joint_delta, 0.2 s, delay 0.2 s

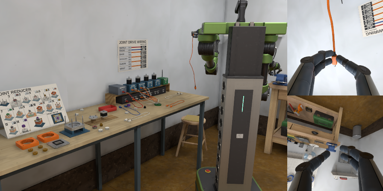R joints 23 3 138 -46 -80 -97, 495 -495 1091, 69 -41 -60, 33 91 -23, 24, tips 0 -21 145, 12 20 147, -12 20 146. L joints -20 52 117 -91 -90 -101, 628 252 1430, 81 53 -25, -46 84 29, 6, tips 0 11 143, 12 -13 145, -12 -13 146. Torso joints 599. Base. Camera -1920 599 1443, 97 5 -24, 5 -100 0

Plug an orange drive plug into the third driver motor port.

R500500500500500500501t500500500i500501500m500500500 L518447504532437490494t500490496i500508497m500510496 B500500500
